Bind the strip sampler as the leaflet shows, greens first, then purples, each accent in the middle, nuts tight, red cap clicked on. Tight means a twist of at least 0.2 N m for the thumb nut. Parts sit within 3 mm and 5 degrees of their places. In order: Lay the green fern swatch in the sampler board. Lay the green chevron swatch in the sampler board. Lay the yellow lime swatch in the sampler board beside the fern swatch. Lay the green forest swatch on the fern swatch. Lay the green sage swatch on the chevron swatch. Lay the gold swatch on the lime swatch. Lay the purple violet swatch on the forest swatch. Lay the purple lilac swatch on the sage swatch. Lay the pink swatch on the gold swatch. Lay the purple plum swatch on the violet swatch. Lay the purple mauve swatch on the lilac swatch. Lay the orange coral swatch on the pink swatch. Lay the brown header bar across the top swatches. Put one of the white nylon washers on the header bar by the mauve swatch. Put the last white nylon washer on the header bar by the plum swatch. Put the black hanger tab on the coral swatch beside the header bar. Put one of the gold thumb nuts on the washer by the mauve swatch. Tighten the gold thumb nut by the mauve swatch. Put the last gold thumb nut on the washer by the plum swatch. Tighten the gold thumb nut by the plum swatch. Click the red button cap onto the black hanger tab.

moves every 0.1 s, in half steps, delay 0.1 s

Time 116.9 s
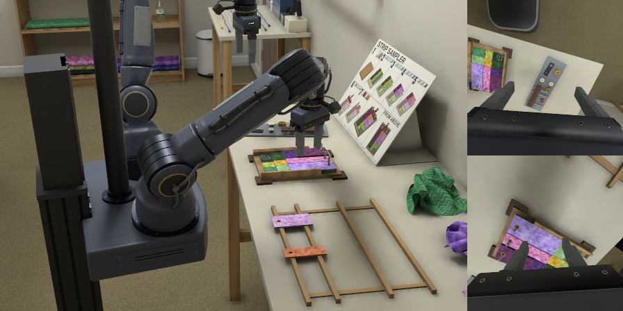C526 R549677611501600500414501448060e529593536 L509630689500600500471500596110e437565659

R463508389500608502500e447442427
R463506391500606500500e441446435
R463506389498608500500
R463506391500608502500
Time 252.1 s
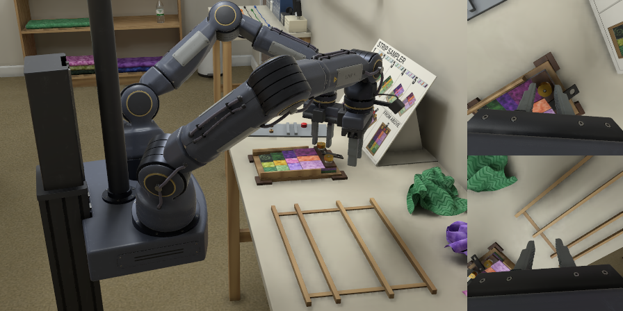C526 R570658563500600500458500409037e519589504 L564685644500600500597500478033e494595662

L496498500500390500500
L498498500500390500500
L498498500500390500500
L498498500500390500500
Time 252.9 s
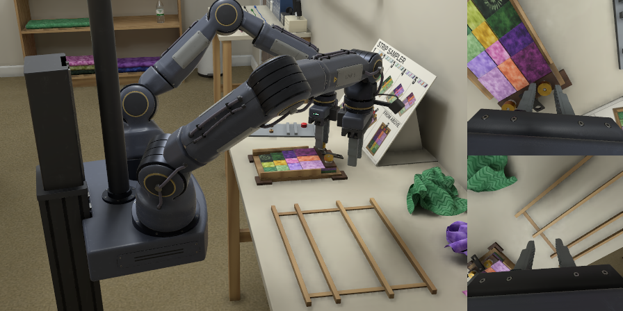C526 R570658563500600500458500409037e519589504 L564685644500600500523500597033e494590651

L498498500500388500500
L498500500500388500500
L498500500500390500500
L498498500500388500500
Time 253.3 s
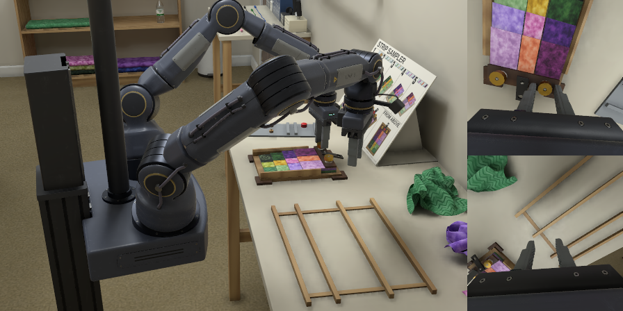C526 R570658563500600500458500409037e519589504 L564685644500600500448500585033e495588644

L498498500500388500500
L496498500500392500500
L496500500500392500500
L498498500500390500500
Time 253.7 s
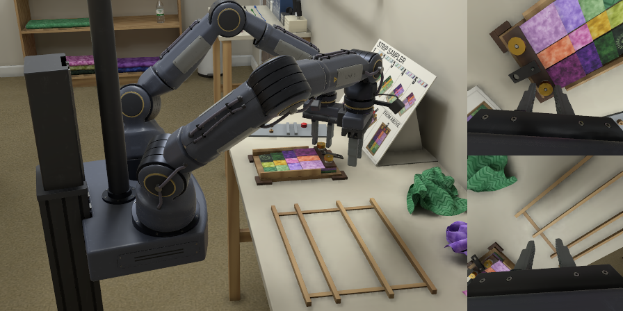C526 R570658563500600500458500409037e519589504 L564684644500600500405500532033e495588638

L498498500500388500500
L498498500500388500500
L496500500500390500500
L498500500500388500500
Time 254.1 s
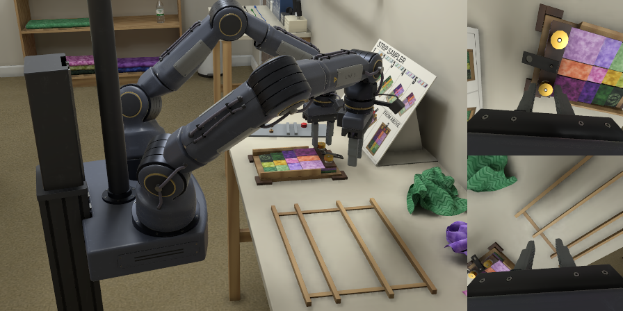C526 R570658563500600500458500409037e519589504 L564684644500600500415500448033e496588631

L498498500500388500500
L498498500500390500500
L498498502502412498500
L498500500502456500500
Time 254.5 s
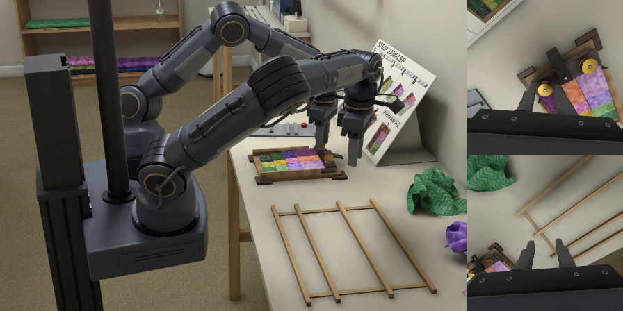C526 R570658563500600500458500409037e519589504 L564684644500600500472500404033e497589624

hold
L498498502500500500500
L496498502500500500481
hold
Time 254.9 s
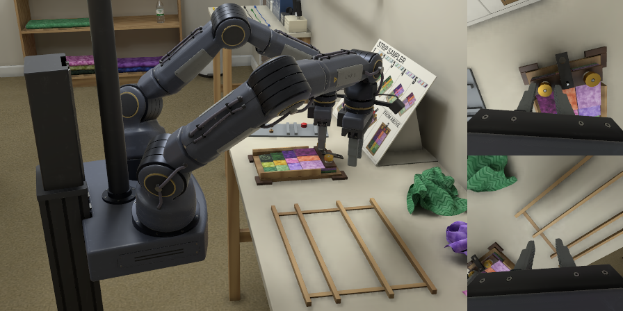C526 R570658563500600500458500409037e519589504 L564684644500600500478500402033e497590623

hold
hold
hold
hold
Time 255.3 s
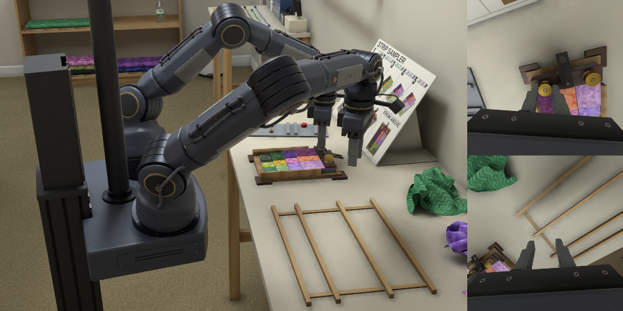C526 R570658563500600500458500409037e519589504 L564684644500600500478500402024e497590623

L498500502500526498500
L498500502500570498500
L498500502500602500500
L498500502500612500500
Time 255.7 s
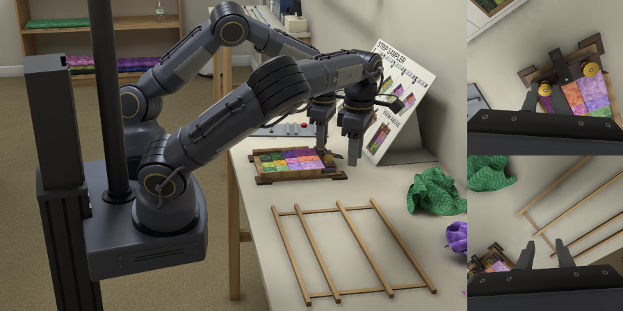C526 R570658563500600500458500409037e519589504 L564684644500600500441500419023e496589627

L498500502500616500500
L498500502500614500500
L498500502500618500500
L498500502500618500500
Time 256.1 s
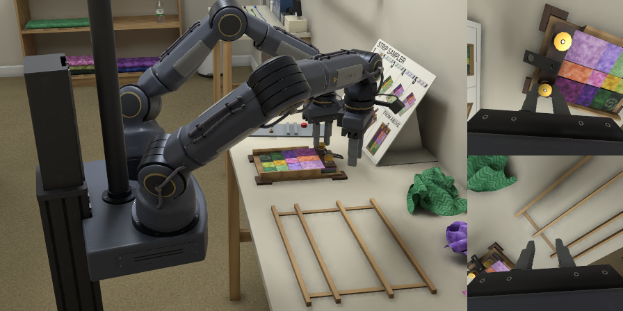C526 R570658563500600500458500409037e519589504 L564684644500600500400500498023e495588634

L498500502500616500500
L500500502500616500500
L500500502500616500500
L500500502500618500500
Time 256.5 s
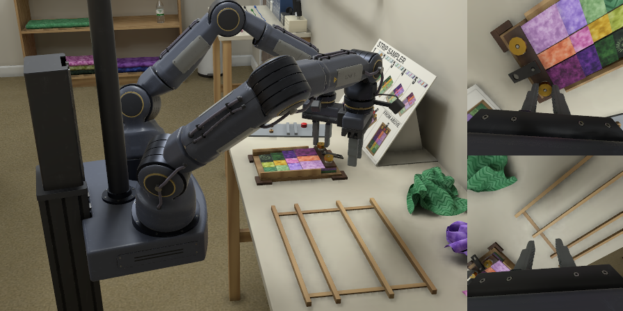C526 R570658563500600500458500409037e519589504 L564684644500600500430500572023e495588642

L498500502500614500500
L498500502500618500500
L498500502500616500500
L498500502500616500500
